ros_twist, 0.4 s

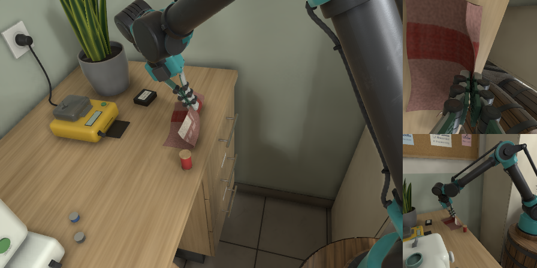R 689 -416 835, -41 -5 -91, -91 -10 41, 2. Camera 446 193 1343, 25 -68 -69, -96 -28 -7

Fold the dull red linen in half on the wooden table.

twist: {linear: {x: 0.111, y: 0.012, z: -0.067}, angular: {x: -0.01, y: 0.18, z: 0.00}}
gripper: {position: 0.000}
